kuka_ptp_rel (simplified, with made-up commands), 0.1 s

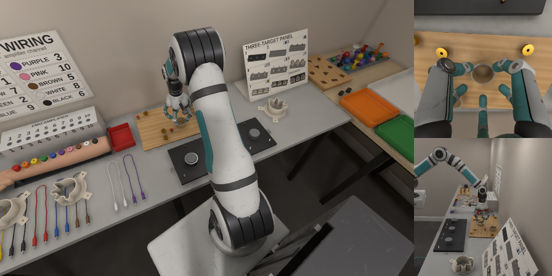R joints 16 43 91 0 47 -40, 627 -160 74, -1 0 -100, 91 41 0, 68, tips 0 -42 146, 40 -13 146, 25 34 146, -25 34 147, -40 -13 147. Torso joints 679. Base. Head -37 54. Camera 2 142 816, 47 -36 -81, -60 -80 0

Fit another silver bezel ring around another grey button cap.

PTP_REL {A1 0.02, A2 0.39, A3 -0.11, A4 0.00, A5 -0.27, A6 -0.02}
GRIP(68.2)
